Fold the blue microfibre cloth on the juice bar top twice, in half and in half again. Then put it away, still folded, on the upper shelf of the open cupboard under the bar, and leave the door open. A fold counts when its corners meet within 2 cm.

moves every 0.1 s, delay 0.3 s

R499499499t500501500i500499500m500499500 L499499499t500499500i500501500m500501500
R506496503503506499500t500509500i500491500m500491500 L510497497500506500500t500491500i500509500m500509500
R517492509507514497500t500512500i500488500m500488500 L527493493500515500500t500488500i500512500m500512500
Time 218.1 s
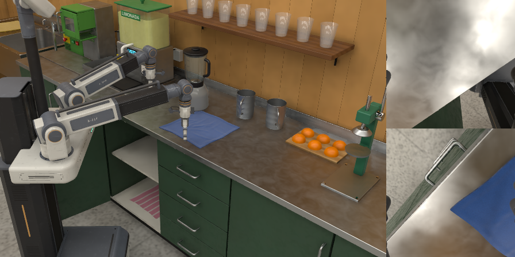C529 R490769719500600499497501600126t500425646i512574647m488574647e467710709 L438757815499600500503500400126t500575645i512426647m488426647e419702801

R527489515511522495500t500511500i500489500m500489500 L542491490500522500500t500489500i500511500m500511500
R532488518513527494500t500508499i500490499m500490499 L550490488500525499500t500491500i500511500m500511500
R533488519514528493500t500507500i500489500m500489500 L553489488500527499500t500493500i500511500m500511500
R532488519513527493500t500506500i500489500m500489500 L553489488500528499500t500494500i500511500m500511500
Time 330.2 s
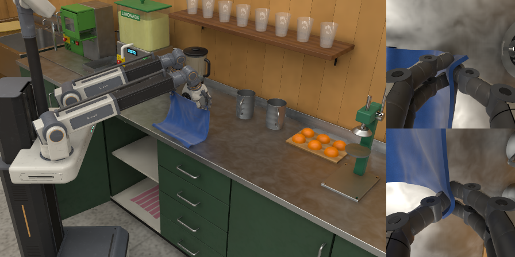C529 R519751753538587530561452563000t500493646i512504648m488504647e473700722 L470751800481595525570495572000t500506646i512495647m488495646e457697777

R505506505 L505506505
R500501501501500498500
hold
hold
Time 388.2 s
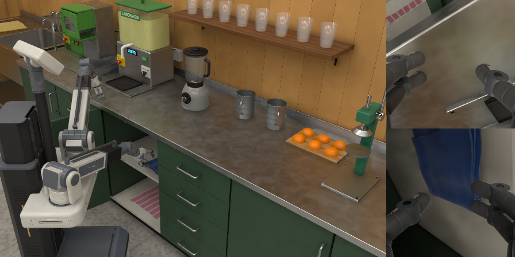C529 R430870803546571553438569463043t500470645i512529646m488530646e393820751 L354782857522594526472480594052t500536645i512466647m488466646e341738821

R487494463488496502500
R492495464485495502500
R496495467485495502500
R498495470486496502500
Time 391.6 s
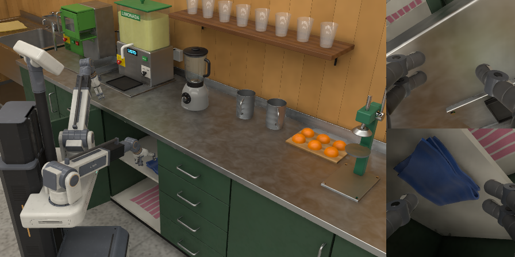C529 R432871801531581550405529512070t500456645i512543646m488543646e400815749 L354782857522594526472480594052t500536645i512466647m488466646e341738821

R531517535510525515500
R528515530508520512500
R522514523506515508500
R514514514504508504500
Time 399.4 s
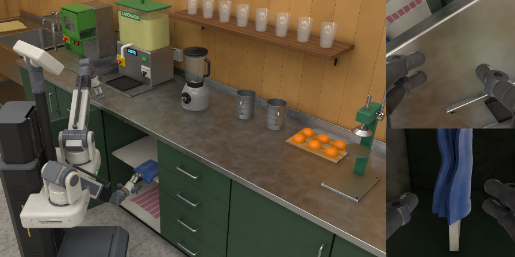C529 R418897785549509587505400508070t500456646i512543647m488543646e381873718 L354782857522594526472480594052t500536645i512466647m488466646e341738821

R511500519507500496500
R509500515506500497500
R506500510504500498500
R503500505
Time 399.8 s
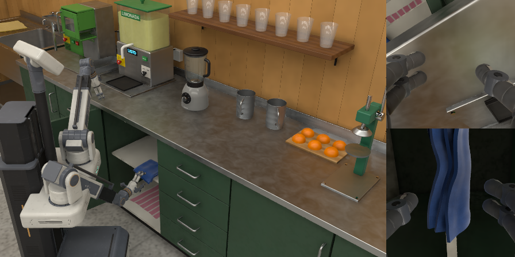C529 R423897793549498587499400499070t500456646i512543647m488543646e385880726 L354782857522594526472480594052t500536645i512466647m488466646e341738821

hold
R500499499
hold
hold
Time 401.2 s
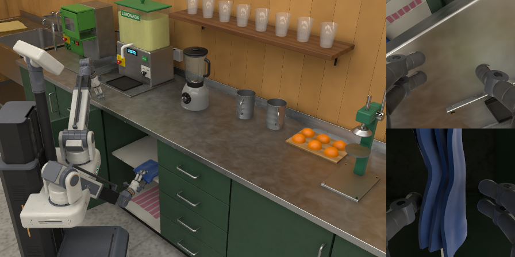C529 R424896796549487586494401489057t500462646i512537647m488536647e386885728 L354782857522594526472480594052t500536645i512466647m488466646e341738821

Rt500506500i500494500m500494500
R500496500498500501500t500506500i500494500m500494500
R501493501494500504500t500506500i500494500m500494500
R501488502488499507500t500506500i500494500m500494500
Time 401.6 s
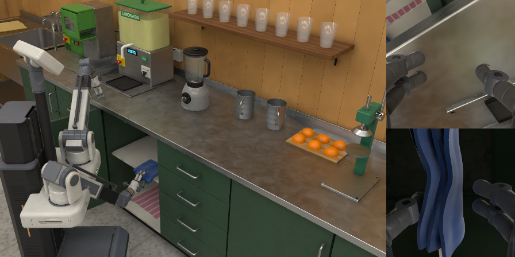C529 R424896795549486586493401488045t500468646i512531647m488531647e386885728 L354782857522594526472480594052t500536645i512466647m488466646e341738821

R501484502484499509500t500506500i500494500m500494500
R502481503481500511500t500506500i500494500m500494500
R502481503480500512500t500506500i500494500m500494500
R502481504480500512500t500506500i500494500m500494500
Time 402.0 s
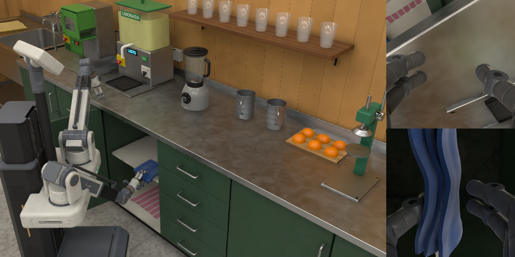C529 R425893796549497587498400497032t500475646i512524647m488524647e386877728 L354782857522594526472480594052t500536645i512466647m488466646e341738821

R502482504480500511500t500506500i500494500m500494500
R502484504482500511500t500506500i500493500m500494500
R502485505483500510500t500506499i500493499m500494499
R503486506483500510500t500507499i500493499m500494499
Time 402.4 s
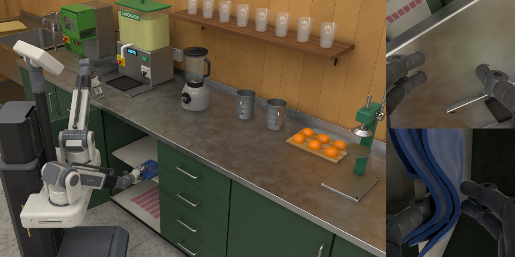C529 R426886798547533582516406529017t500483646i512516647m488517647e387848730 L354782857522594526472480594052t500536645i512466647m488466646e341738821

R504486506482500510500t500507499i500493499m500494499
R503486506482500510500t500502499i500493499m500494500
R503487506483500510500i500493499
R503488506485500509500i500497499m500493499
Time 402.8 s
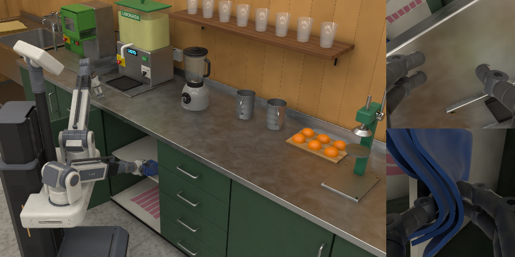C529 R427881800540559570529419551008t500486647i512511647m488512647e392832739 L354782857522594526472480594052t500536645i512466647m488466646e341738821

R503490505488499508500m500493499
R502492504491499506500m500493499
R501495502494500503500m500493499
Rt500509497i500495498m500495498
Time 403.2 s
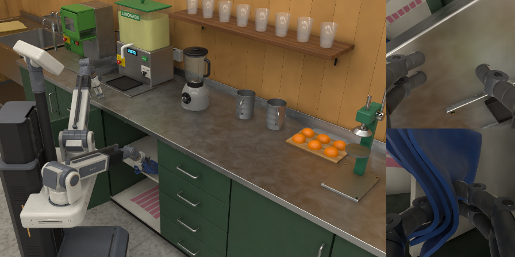C529 R428876803531579554539438568008t500483647i512509648m488508647e398820749 L354782857522594526472480594052t500536645i512466647m488466646e341738821

R500498500499500501500t500517493i500488495m500489495
Rt500525488i500482492m500484491
R500499499500500500500t500527486i500481491m500482490
R500499499
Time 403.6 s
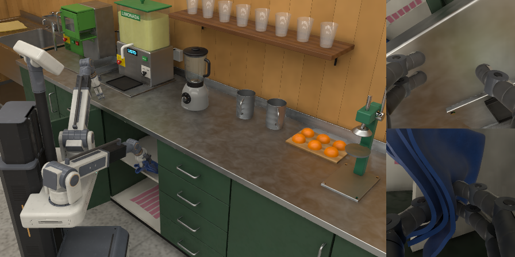C529 R429875803528583548541445573008t500483647i512509647m488506648e400818752 L354782857522594526472480594052t500536645i512466647m488466646e341738821

hold
hold
hold
R500500499
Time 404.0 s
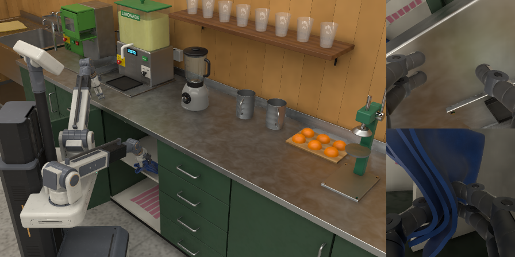C529 R429875803527584547541445573004t500485646i512506646m488505647e400817753 L354782857522594526472480594052t500536645i512466647m488466646e341738821

R499502498
R499505497
R498508496
R498510495
R498510495
R498510495
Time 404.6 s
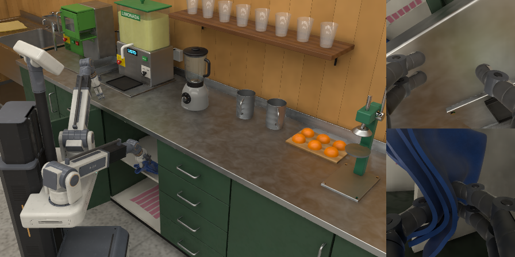C529 R428876803527584547541445573004t500485646i512506646m488505647e400818752 L354782857522594526472480594052t500536645i512466647m488466646e341738821

R498511495
R498510495
R498508496
R498506497
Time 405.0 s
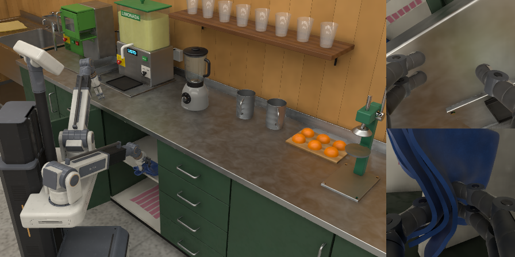C529 R427881801527584547541445573004t500485646i512506646m488505647e399822751 L354782857522594526472480594052t500536645i512466647m488466646e341738821

R499504498
hold
hold
hold
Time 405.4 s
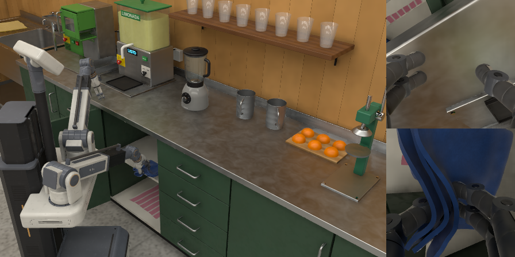C529 R427885800527584548541445573004t500485646i512506646m488505647e398826749 L354782857522594526472480594052t500536645i512466647m488466646e341738821

hold
R500499499t500519491i500490495m500489494
R499499499t500502497i500507499m500507499
R499499498t500487499i500521500m500521500
R498497496t500483499i500523500
R496494493t500482500i500523500m500524500
R494489490501500499500t500491500i500511500m500512500
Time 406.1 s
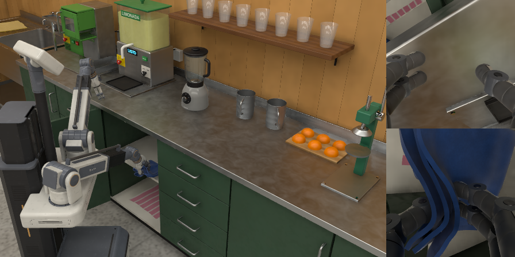C529 R426886799527584548541445573012t500483645i512513646m488512646e398826749 L354782857522594526472480594052t500536645i512466647m488466646e341738821

R493487487502500499500t500498500i500503500m500506500
R492486486502500499500m500499500
R493485486502500499500m500499500
R493484486
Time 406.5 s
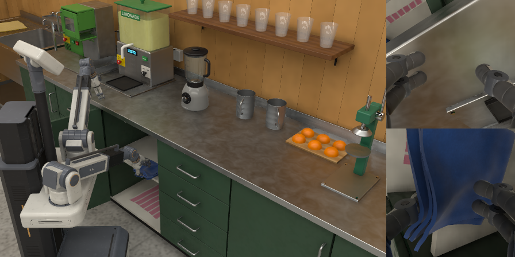C529 R424882795528583549541444572048t500467645i512532646m488532647e395824745 L354782857522594526472480594052t500536645i512466647m488466646e341738821

R494484486501500499500
R495485489
R496488492501500500500
R498493495
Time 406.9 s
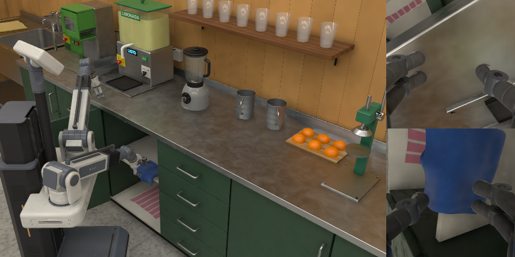C529 R421876790529581550540442571046t500468645i512531646m488531647e392819738 L354782857522594526472480594052t500536645i512466647m488466646e341738821

hold
hold
hold
hold
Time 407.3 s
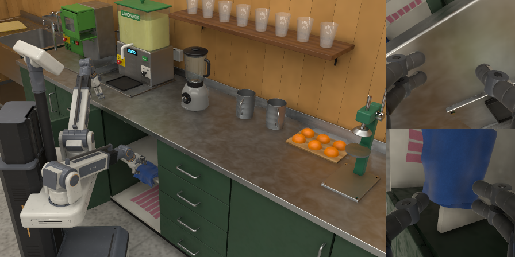C529 R420873788529581551540441570046t500468645i512531646m488531647e391816735 L354782857522594526472480594052t500536645i512466647m488466646e341738821

hold
hold
hold
hold
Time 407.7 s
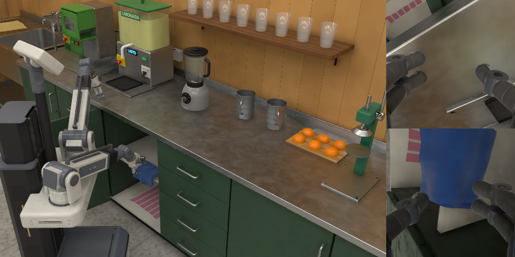C529 R420873788529581551540441570046t500468645i512531646m488531647e391817735 L354782857522594526472480594052t500536645i512466647m488466646e341738821

hold
hold
hold
hold
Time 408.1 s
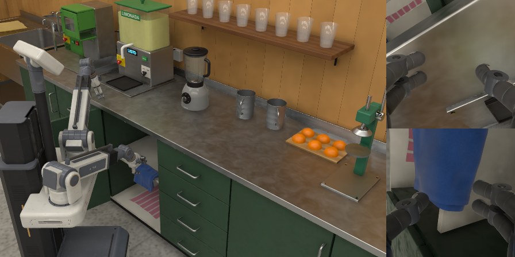C529 R420873788529581551540441570046t500468645i512531646m488531647e391817735 L354782857522594526472480594052t500536645i512466647m488466646e341738821

hold
hold
hold
hold
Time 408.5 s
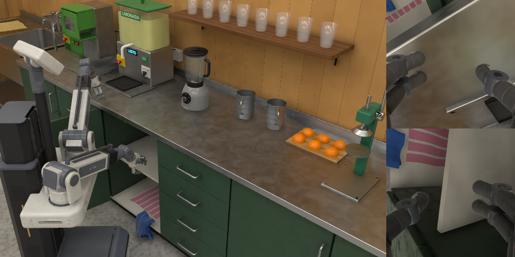C529 R420873788529581551540441570046t500468645i512531646m488531647e391817735 L354782857522594526472480594052t500536645i512466647m488466646e341738821

hold
hold
hold
hold
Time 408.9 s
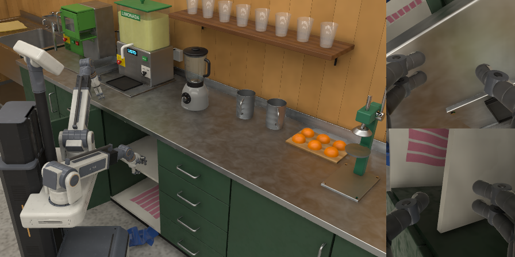C529 R420873788529581551540441570046t500468645i512531646m488531647e391817735 L354782857522594526472480594052t500536645i512466647m488466646e341738821

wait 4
R499500495497494497500 L493486507504498501500
R498502490492487493500 L486472516507495501500
R496505484487477488500 L480461523509493501500
R495508480483468485500 L478456528511492501500
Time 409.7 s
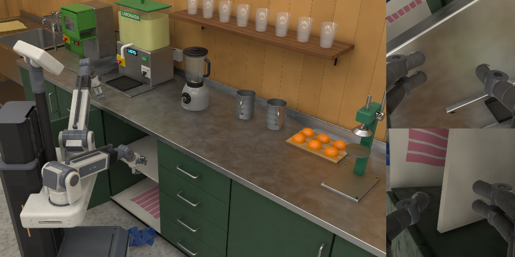C529 R420873787529581551537442573046t500468645i512531646m488531647e391816735 L353780859521594528472478593052t500536645i512466647m488466646e341737821

R496510476480461484500 L477453529512492502500
R497511475478457484500 L477453529512491502500
R498512478479456485500 L476453529512491502500
R499513482481458487500 L476453529513491502500
